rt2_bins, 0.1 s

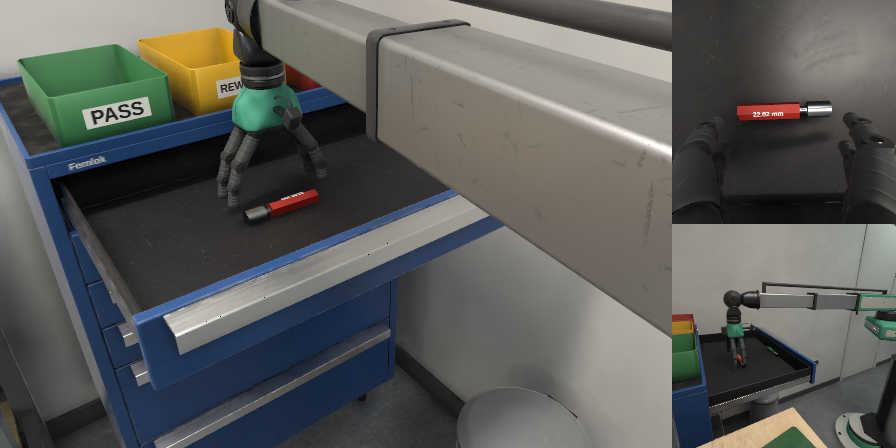R 834 565 898, 1 0 -100, -69 72 -1, 126, tips 18 -74 146, 18 74 146, -18 74 147, -18 -74 147. Camera 128 335 1265, 84 16 -52, 17 -98 -3

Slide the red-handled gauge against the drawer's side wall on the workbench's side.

0 128 128 122 128 128 128 1 128 128 128 128 128 128 128 128 128 128 128 128
